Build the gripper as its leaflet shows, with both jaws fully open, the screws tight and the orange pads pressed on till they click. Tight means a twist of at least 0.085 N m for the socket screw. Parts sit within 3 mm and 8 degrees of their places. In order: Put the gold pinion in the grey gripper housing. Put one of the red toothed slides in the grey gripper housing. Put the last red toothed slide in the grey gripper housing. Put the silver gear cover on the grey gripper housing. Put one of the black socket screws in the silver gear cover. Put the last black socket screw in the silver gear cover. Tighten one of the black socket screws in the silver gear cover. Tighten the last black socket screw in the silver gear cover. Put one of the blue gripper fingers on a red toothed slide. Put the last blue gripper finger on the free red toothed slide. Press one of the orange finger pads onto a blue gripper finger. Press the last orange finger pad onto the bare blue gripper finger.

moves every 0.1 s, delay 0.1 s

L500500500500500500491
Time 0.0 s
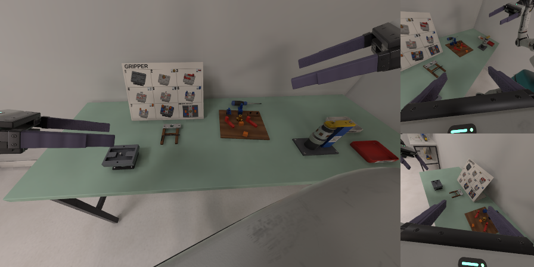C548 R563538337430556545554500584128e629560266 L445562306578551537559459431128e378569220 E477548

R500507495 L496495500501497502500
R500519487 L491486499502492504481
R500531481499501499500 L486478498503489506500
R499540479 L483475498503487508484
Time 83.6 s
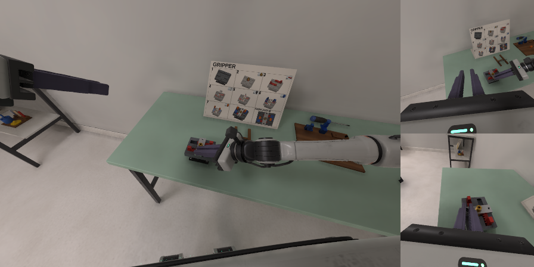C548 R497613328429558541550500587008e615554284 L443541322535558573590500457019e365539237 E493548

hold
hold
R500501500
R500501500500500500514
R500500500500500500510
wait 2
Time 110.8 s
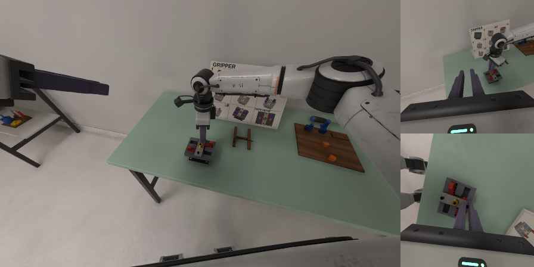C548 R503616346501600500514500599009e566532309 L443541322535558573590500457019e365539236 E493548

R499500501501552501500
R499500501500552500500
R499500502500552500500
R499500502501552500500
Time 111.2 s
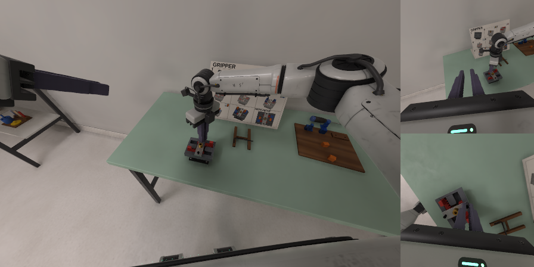C548 R503616346501600500581500559009e566531309 L443541322535558573590500457019e365539236 E493548

R499500502501552500500
R499499502501552500500
R499499502501553500500e498492499
R500499502501553500500
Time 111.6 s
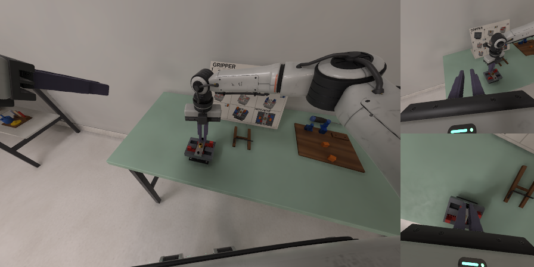C548 R503616346501600499599499484009e565530309 L443541322535558573590500457019e365539236 E493548

R500499502501552500500
R500499502501552500500
R500499501500552500500
R500499501500552500500
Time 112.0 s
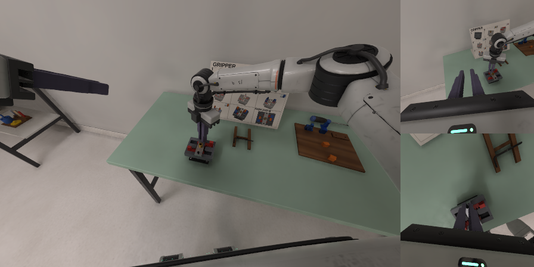C548 R503616346500600499557499418009e564528308 L443541322535558573590500457019e365539236 E493548

R500499501500552500500
R500499501500540500500
R500499501500519500500
R500499501500505500500
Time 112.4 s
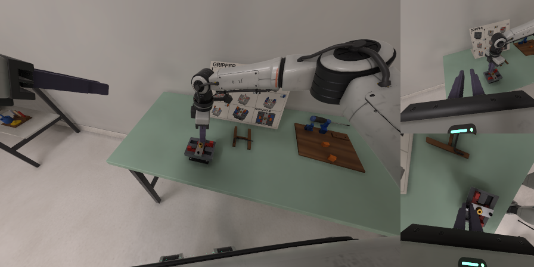C548 R503616346500600499488499401009e564526308 L443541322535558573590500457019e365539236 E493548

hold
hold
R500499500501500500515
R500499500501500500508
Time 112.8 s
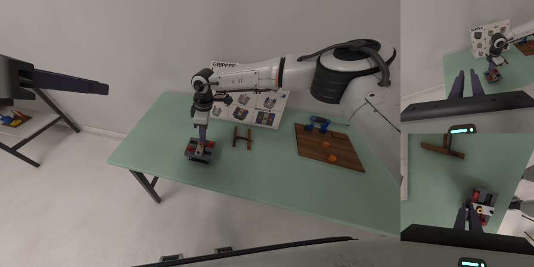C548 R503616346500600499483499401009e564526308 L443541322535558573590500457019e365539236 E493548

hold
hold
hold
hold
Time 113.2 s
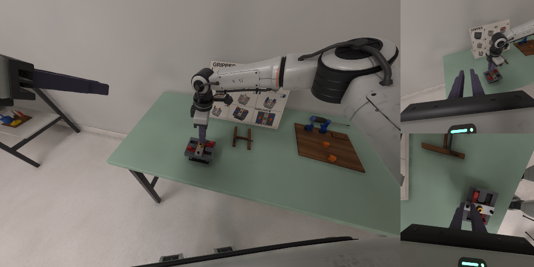C548 R503616346500600500483500401017e564526308 L443541322535558573590500457019e365539236 E493548

R500501500500488500500
R500501500500466500500
R501500500500452499500
R501500500500449499500
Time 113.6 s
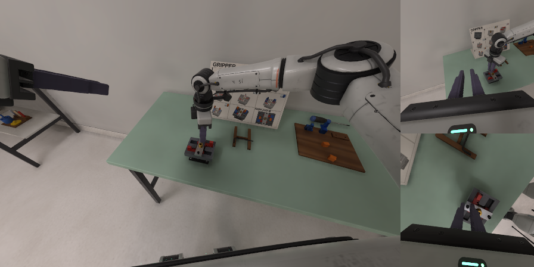C548 R503616346500600500517500401017e564527308 L443541322535558573590500457019e365539236 E493548

R500500500500448500500
R500500500500448500500
R500500500500448500500
R499500500500448500500e500501500
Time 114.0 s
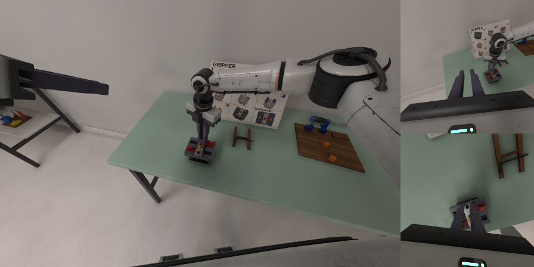C548 R503616346501600500582499443017e565529308 L443541322535558573590500457019e365539236 E493548

R500500500500448500500
R500500500500447500500
R500500500500448500500
R500500500500448500500
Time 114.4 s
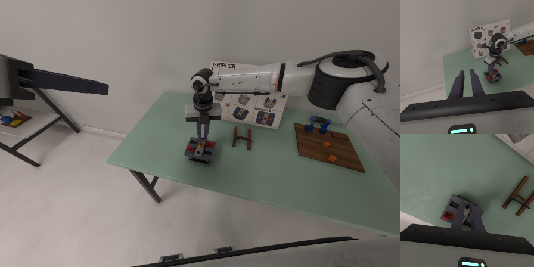C548 R503616346501600500598499520017e565530309 L443541322535558573590500457019e365538236 E493548

R500500500500448500500
R500500500500448500500
R500500500500448500500
R500500500500448500500
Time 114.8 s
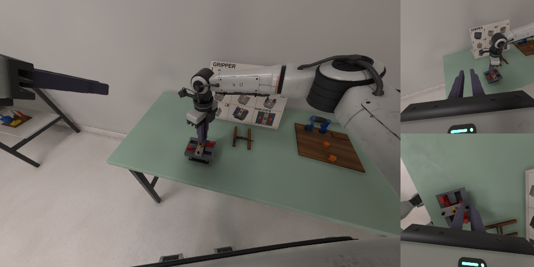C548 R503616346500600500554499584017e566532309 L443541322535558573590500457019e365538236 E493548

R500500500500448500500
R500500500500448500500e501501500
R500501500500448500500
R500500500500448500500
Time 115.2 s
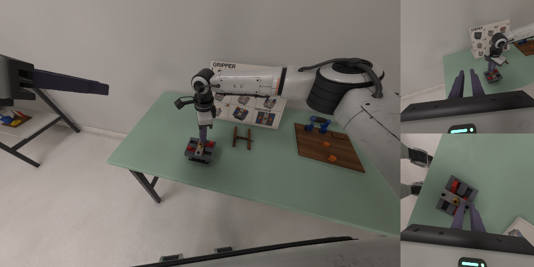C548 R503616346500600501478499598017e567533309 L443541322535558573590500457019e365539236 E493548

R500500500500448500500
R500500501500447500500
R500500500500447500500
R500500500500448500500
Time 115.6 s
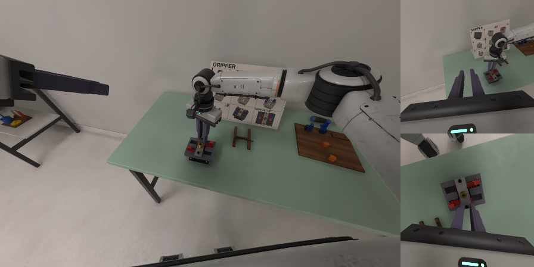C548 R503616346499600500414499551017e567535309 L443541322535558573590500457019e365539236 E493548

R500500500500448499500
R500500500500448499500
R500500500500448500500e499499500
R500500500500448500500
